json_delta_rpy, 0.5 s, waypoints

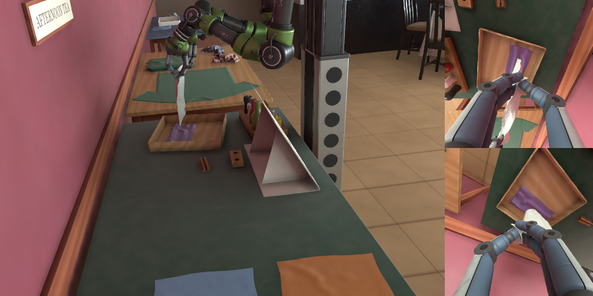R 434 -205 314, 22 3 -97, -54 83 -10, 0, tips 0 -4 145, 12 3 146, -12 3 148. L 475 -10 314, 10 -7 -99, 100 -1 10, 0, tips 0 7 146, 12 -1 147, -12 -2 147. Base. Camera 460 1632 743, -8 -90 -42, -99 12 -7

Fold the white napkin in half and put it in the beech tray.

{"right": {"position": {"x": -2.5, "y": 1.8, "z": -10.7}, "rotation": {"roll": 6.2, "pitch": -5.1, "yaw": -20.3}, "thumb": {"thumb_x": 0.0, "thumb_y": 19.6, "thumb_z": -11.2}, "index": {"index_x": 0.0, "index_y": -15.0, "index_z": -7.7}, "middle": {"middle_x": 0.0, "middle_y": -18.0, "middle_z": -9.4}}, "left": {"position": {"x": -2.5, "y": -0.4, "z": -10.9}, "rotation": {"roll": 0.9, "pitch": 0.2, "yaw": 0.0}, "thumb": {"thumb_x": 0.0, "thumb_y": -20.5, "thumb_z": -11.2}, "index": {"index_x": 0.0, "index_y": 16.2, "index_z": -8.6}, "middle": {"middle_x": 0.0, "middle_y": 17.5, "middle_z": -9.2}}, "base": {"forward": 0.0, "left": 0.2, "turn_left": 0.0}}
